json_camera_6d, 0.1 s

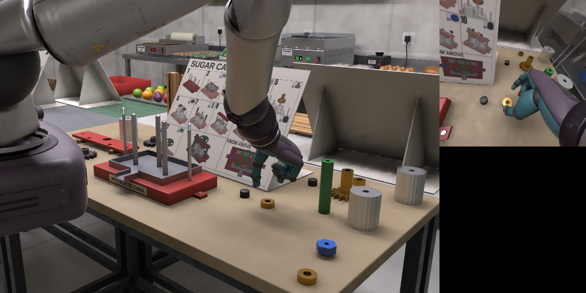R 104 69 952, -18 79 58, 90 -11 42, 27, tips 15 17 125, 15 76 126, 6 43 75, -10 40 66, -21 39 60. Base. Camera 391, 1 -96 -28
{"arm": {"position": [0.104, 0.069, 0.952], "rotation": [-0.398, -0.599, 0.695, 0.900, -0.109, 0.421], "gripper": 0.027, "thumb": [0.015, 0.017, 0.125], "index": [0.015, 0.076, 0.126], "middle": [0.006, 0.043, 0.075], "ring": [-0.010, 0.040, 0.066], "little": [-0.021, 0.039, 0.060]}, "base": [0.000, 0.000, 0.000]}

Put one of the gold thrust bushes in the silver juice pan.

{"arm": {"position": [0.104, 0.077, 0.954], "rotation": [-0.399, -0.597, 0.696, 0.900, -0.111, 0.421], "gripper": 0.028, "thumb": [0.015, 0.017, 0.125], "index": [0.015, 0.076, 0.126], "middle": [0.007, 0.043, 0.074], "ring": [-0.011, 0.040, 0.066], "little": [-0.021, 0.039, 0.060]}, "base": [0.000, 0.000, 0.000]}
